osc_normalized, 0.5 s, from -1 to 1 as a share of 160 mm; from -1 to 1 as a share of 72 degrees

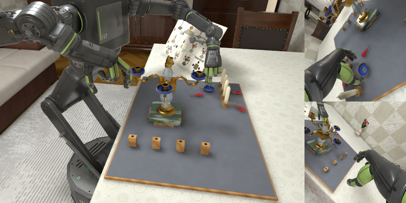R 372 -362 305, 14 11 -98, 77 61 17, 70, tips 15 4 124, 24 89 125, 6 89 125, -10 40 66, -21 39 60. L 477 254 77, 13 4 -99, -25 97 0, 68, tips 15 -5 124, 23 -88 125, 6 -89 125, -10 -40 66, -21 -39 59. Base. Camera 739 -794 616, -41 74 -54, 87 49 1

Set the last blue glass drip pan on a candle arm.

[0.000, 0.000, 0.000, 0.000, 0.000, 0.000, -0.46, 0.000, 0.000, 0.000, 0.000, 0.000, 0.000, 0.000, 0.000, 0.000, 0.000, 0.000, 0.000, 0.000, 0.000, 0.000, 0.001, 0.004, -0.053, 0.000, 0.000, 0.000, -0.41, 0.000, 0.000, 0.000, 0.000, 0.000, 0.000, 0.000, 0.000, 0.000, 0.000, 0.000, 0.000, 0.000, 0.000, 0.000, 0.000, 0.000, 0.000]
